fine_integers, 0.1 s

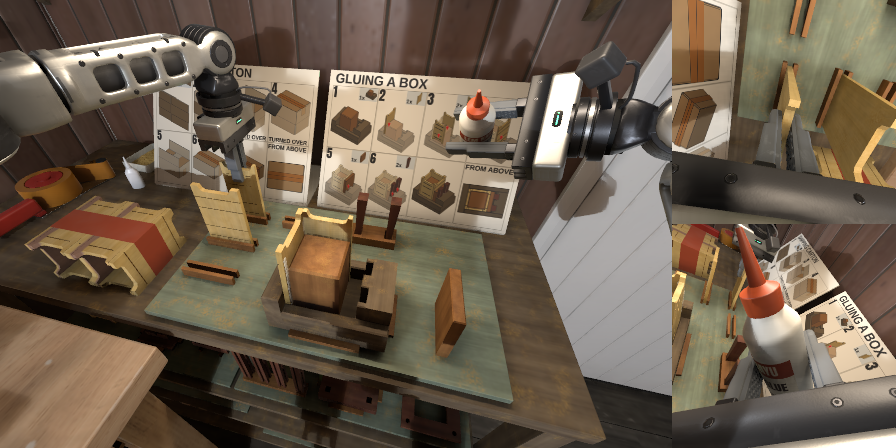R 530 -54 265, 36 89 -27, 73 -8 68, 39. L 544 318 133, 0 0 -100, -100 -1 0, 7. Base. Head 14 42. Camera 121 20 434, 72 18 -67, 24 -97 0
53012,-5385,26488,-12807,-19513,-17254,3902,54391,31835,13278,-22271,22140,16,680,0,0,0,2440,7320

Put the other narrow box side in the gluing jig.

53006,-5389,26517,-12807,-19513,-17255,3687,54392,31835,14078,-22271,22140,13,0,-11,-1,2,2435,7317
